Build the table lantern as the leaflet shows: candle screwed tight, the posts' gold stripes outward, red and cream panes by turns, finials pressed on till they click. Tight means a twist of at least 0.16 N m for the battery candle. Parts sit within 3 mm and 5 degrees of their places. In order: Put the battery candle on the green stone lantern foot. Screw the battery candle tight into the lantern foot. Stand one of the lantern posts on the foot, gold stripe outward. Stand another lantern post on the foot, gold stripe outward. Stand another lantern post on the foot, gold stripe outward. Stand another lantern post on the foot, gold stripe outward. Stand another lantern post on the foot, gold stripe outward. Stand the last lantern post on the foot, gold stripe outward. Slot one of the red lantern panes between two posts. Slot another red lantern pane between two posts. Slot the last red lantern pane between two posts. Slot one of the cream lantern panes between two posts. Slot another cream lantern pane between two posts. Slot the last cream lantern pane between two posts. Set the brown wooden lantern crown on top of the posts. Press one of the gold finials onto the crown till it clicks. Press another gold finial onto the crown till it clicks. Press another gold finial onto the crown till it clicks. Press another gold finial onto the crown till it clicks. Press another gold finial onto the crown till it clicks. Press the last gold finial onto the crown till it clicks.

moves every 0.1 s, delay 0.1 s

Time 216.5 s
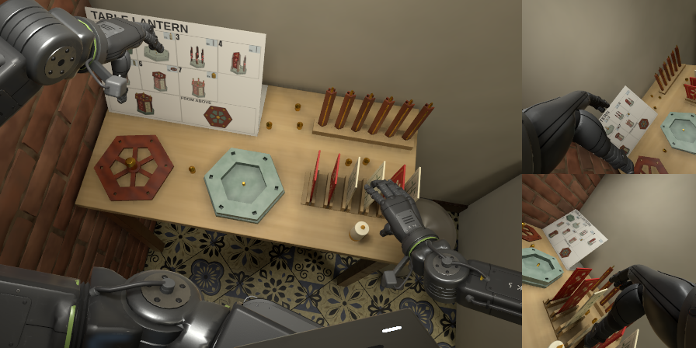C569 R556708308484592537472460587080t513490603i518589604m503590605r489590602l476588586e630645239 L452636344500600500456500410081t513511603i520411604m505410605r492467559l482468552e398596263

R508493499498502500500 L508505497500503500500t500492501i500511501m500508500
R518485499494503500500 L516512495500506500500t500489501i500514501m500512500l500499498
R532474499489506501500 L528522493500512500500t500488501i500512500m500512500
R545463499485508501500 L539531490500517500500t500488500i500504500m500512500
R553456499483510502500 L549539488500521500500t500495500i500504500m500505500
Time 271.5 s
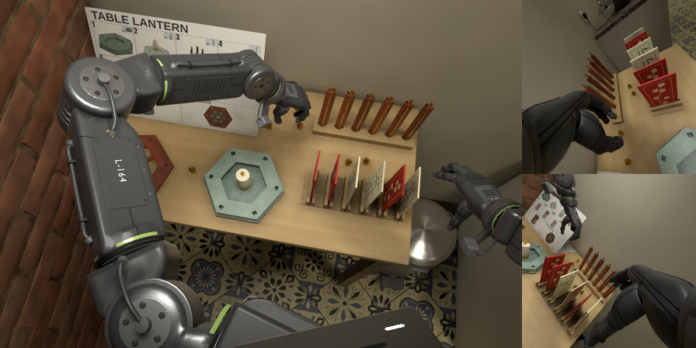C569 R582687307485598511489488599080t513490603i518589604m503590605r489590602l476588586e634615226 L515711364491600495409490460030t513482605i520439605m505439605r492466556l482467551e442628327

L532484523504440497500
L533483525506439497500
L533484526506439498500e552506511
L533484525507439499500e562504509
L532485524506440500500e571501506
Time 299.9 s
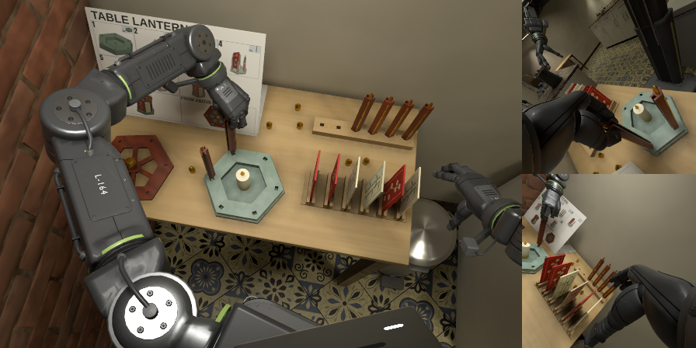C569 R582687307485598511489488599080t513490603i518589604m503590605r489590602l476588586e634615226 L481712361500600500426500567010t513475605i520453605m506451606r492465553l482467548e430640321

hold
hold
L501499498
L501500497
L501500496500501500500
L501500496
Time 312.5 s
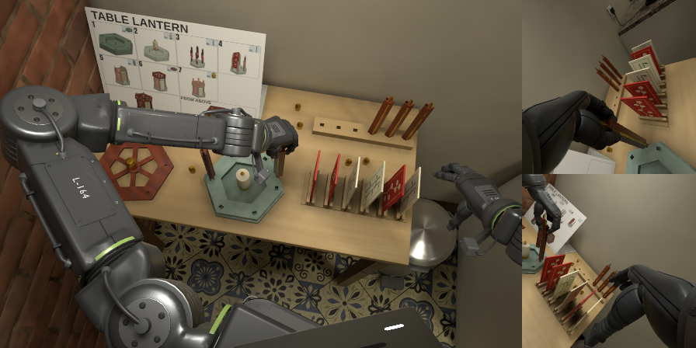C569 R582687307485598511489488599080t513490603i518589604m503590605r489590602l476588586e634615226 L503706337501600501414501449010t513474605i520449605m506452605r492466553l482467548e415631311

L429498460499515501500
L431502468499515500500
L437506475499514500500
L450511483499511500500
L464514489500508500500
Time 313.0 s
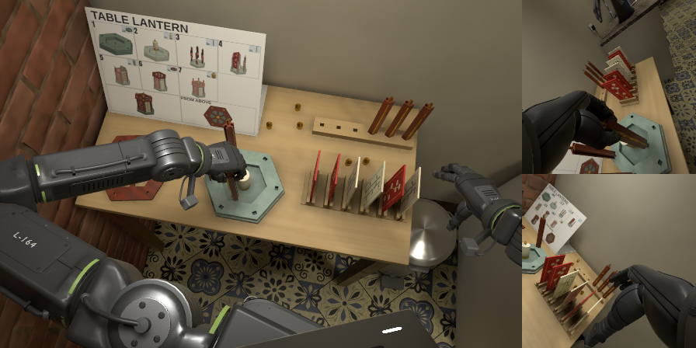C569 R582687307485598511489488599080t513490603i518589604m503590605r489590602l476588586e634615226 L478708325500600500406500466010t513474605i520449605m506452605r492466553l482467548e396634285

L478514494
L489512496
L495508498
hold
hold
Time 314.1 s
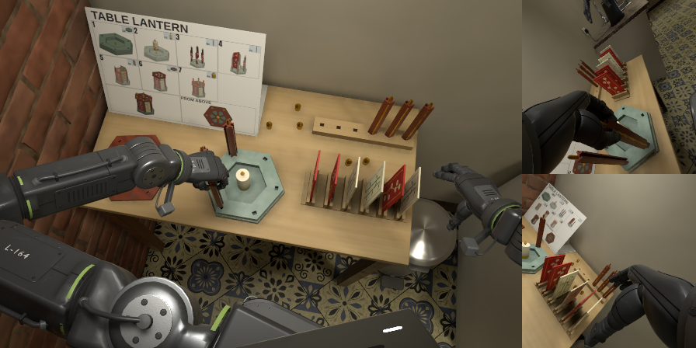C569 R582687307485598511489488599080t513490603i518589604m503590605r489590602l476588586e634615227 L472712324500600500405500470010t513474605i520449605m506452605r492466553l482467548e395634282

L503500498500502500500
hold
hold
Lt501497499l500500499
hold
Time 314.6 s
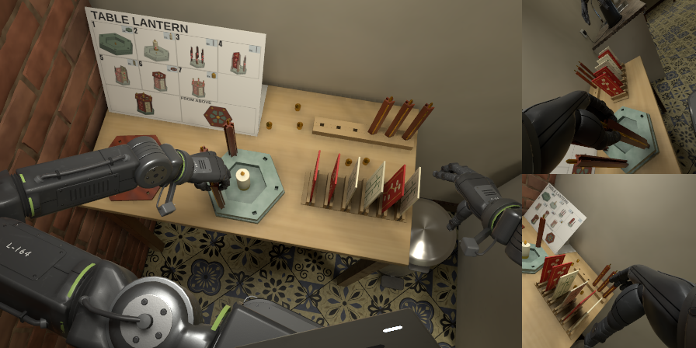C569 R582687307485598511489488599080t513490603i518589604m503590605r489590602l476588586e634615227 L473712324500600500404500472010t513474605i520449605m506452605r492466552l482467548e395634283

hold
hold
hold
L501499499
hold
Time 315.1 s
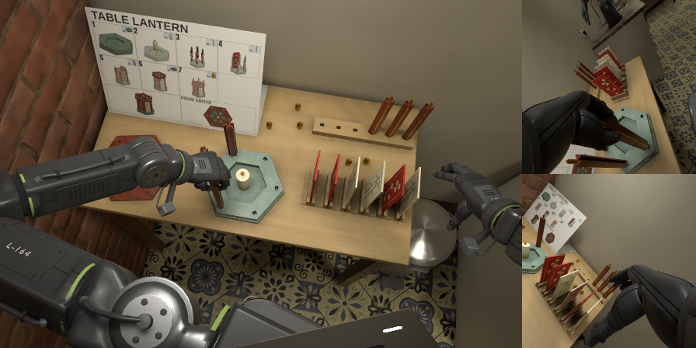C569 R582687307485598511489488599080t513490603i518589604m503590605r489590602l476588586e634615227 L473712324500600500404500472010t513473605i520449605m506452605r492466552l482467547e395634283

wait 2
L501499499500501500500
L502500499500502500500
L502500500500503500500
L502500500500503500500
hold
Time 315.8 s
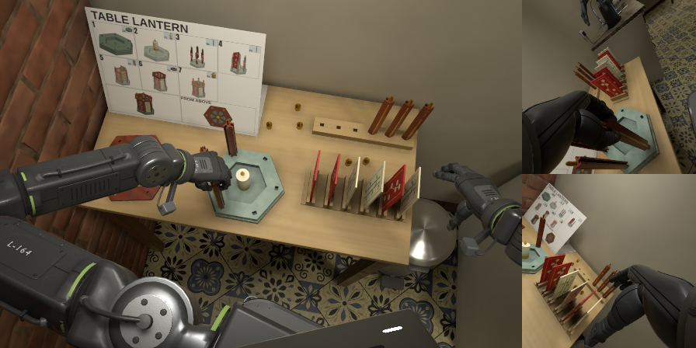C569 R582687307485598511489488599080t513490603i518589604m503590605r489590602l476588586e634615227 L473713324500600500404500474010t513473605i520449605m506452605r492466552l482467547e396634284

Lt499497499
hold
hold
L500499500
hold
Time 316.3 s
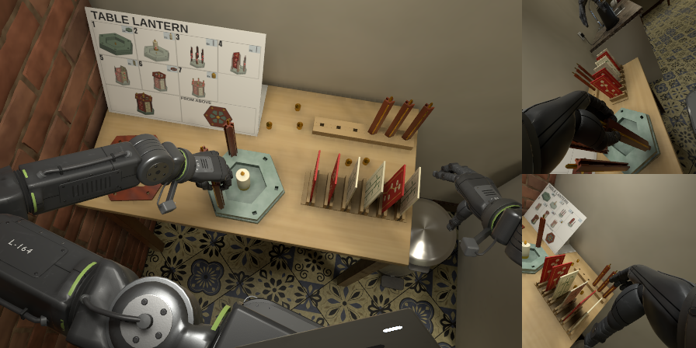C569 R582687307485598511489488599080t513490603i518589604m503590605r489590602l476588586e634615227 L474713324500600500403500475010t513473604i520449605m506452605r492466552l482467547e396634284

L500500500
hold
L500501499
L500502499
L500502499
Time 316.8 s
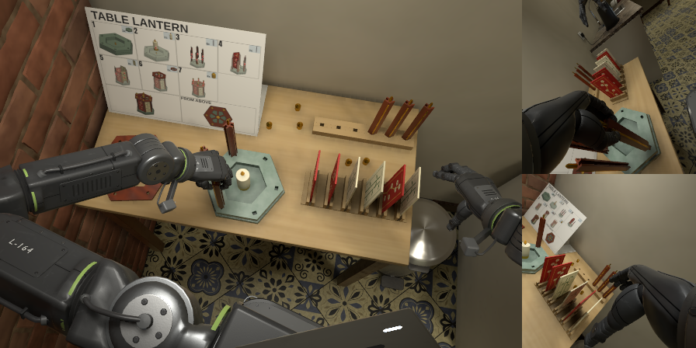C569 R582687307485598511489488599080t513490603i518589604m503590605r489590602l476588586e634615227 L474713325500600500403500475010t513473604i520449605m506452605r492466552l482467547e396634285

L500503499
L500504499
L499505499
L499507499
L499508499
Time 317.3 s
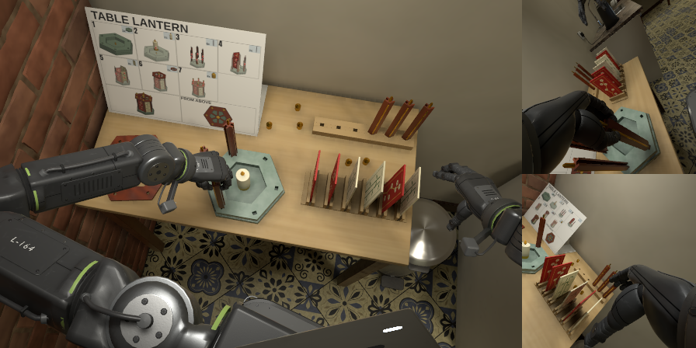C569 R582687307485598511489488599080t513490603i518589604m503590605r489590602l476588586e634615227 L474715325500600500403500475010t513473604i520449605m506452605r492466552l482467547e397634286

L499508499
L499506499
L500504499
hold
hold
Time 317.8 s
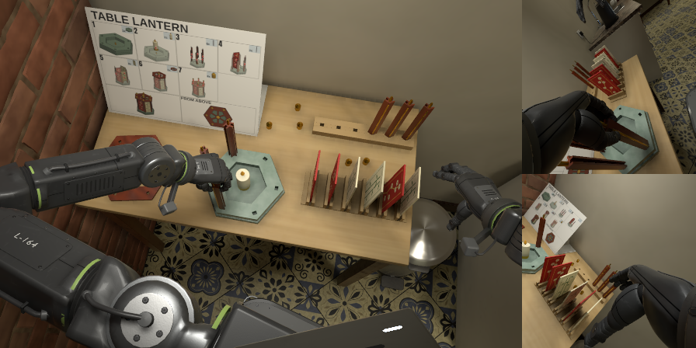C569 R582687307485598511489488599080t513490603i518589604m503590605r489590602l476588586e634615227 L473717325500600500403500475010t513473604i520449605m505453605r492466552l482467547e397634287

hold
Lt500498500m500501500
Lt500499500
Lt500501500i500499500m500499500
Lt500501500i500498500
Lt500502500i500497500m500498500
Lt500503500i500497500m500497500
Lt500506500i500494500m500492500
Lt500506500i500494500m500489500r500500502l500500501
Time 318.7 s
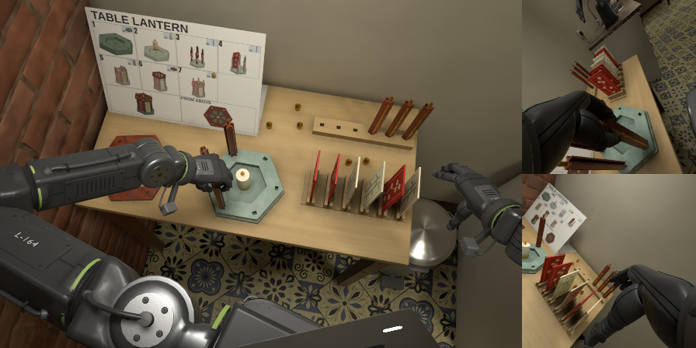C569 R582687307485598511489488599080t513490603i518589604m503590605r489590602l476588586e634615227 L473718325500600500403500475016t512476605i520446605m506450605r492466552l482467547e397634287

Li500495500
Ll500500501
Lr500500501l500500501
Ll500500501
Lr500501501l500500501
Ll500500501
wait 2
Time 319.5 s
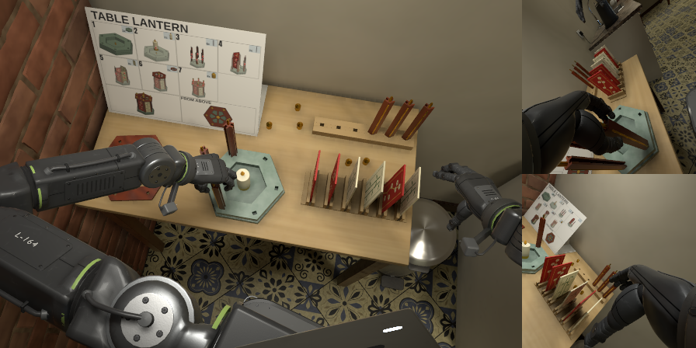C569 R582687307485598511489488599080t513490603i518589604m503590605r489590602l476588586e634615227 L473718325500600500403500475030t512482605i520440605m506440605r492466555l482467550e397634287

L500494499
L500487499
L500477499
L498469499
L492465500
L485464501
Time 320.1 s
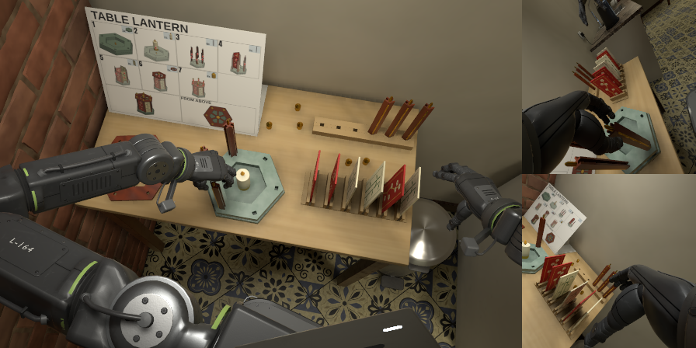C569 R582687307485598510489488599080t513490603i518589604m503590605r489590602l476588586e634615227 L473712325500600500403500475030t512482605i520440605m506439605r492466555l482467550e396634284

L474471504
L466481505
L464492505
L469499504
L479501502
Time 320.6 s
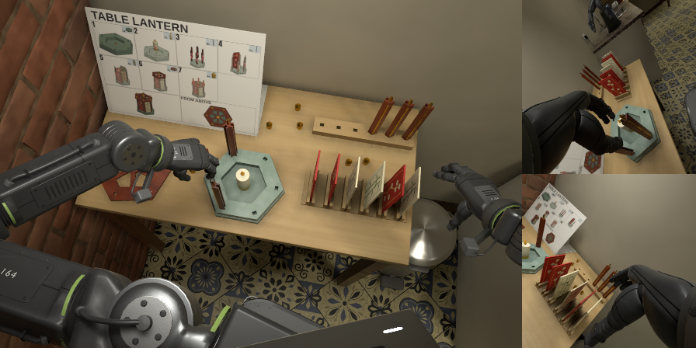C569 R582687307485598511489488599080t513490603i518589604m503590605r489590602l476588586e634615227 L462702327500600500403500475030t512482605i520440605m506439605r492466555l482467550e392633272

L488501501
hold
hold
hold
hold
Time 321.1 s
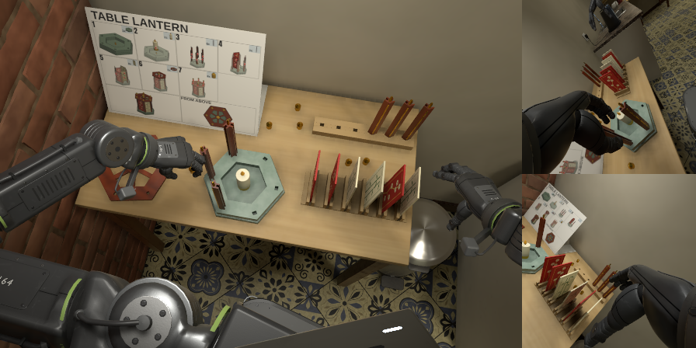C569 R582687307485598511489488599080t513490603i518589604m503590605r489590602l476588586e634615227 L458703328500600500403500475030t512482605i520440605m506439605r492466555l482467550e391633270

B500500503
B500500513
B500500528
B500500543
B500500555
B500500564
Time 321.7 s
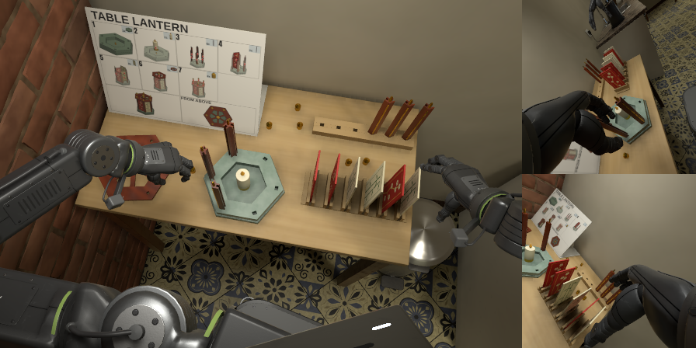C569 R573687314484598509480488597080t513490603i518589604m503590605r489590602l476588586e632615241 L448703323500600500406500466030t512482605i520440605m506439605r492466555l482467550e386633257

B499500571
B499500575
B500499576
B500499574
B500500568
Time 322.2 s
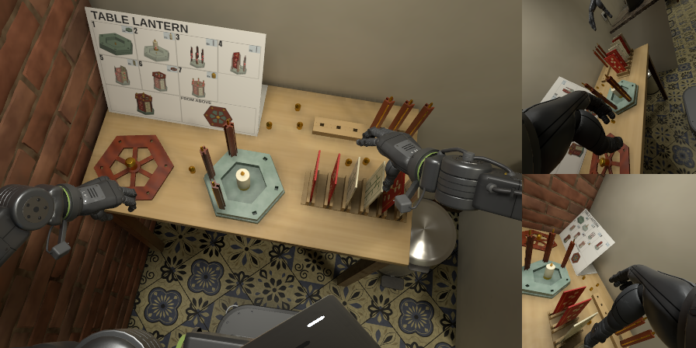C569 R545687327483598505455488588080t513490603i518589604m503590605r489590602l476588586e621615273 L422703304501600500418500443030t512482605i520440605m506439605r492466555l482467550e379633223

B500500558
B500500547
B499500533
L502499499 B500500518
hold
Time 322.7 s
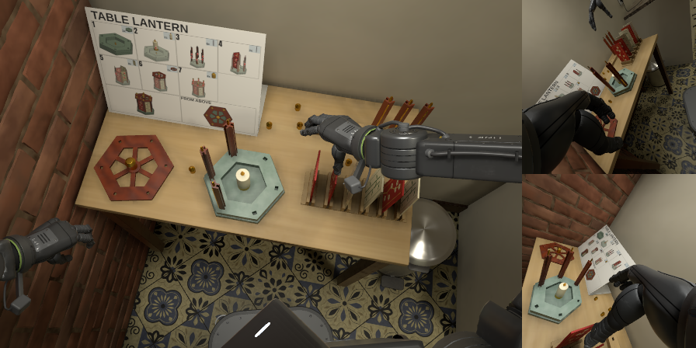C569 R525687332482598501440488579080t513490603i518589604m503590605r489590602l476588586e611615290 L408703288501600500429500429030t512482605i520440605m506439605r492466555l482467550e379633204

hold
hold
hold
hold
hold
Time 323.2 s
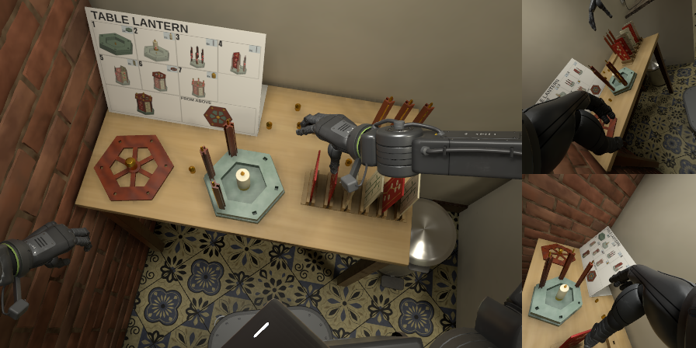C569 R525687333482598501440488579080t513490603i518589604m503590605r489590602l476588586e611615290 L408703288500600500429500429030t512482605i520440605m506439605r492466555l482467550e379633204

hold
Ri501500500r500493501l500499501
Rm501500500r500468497l501483506
Ri502500500m502500500r501447476l505456499
Rr502455458l506447476
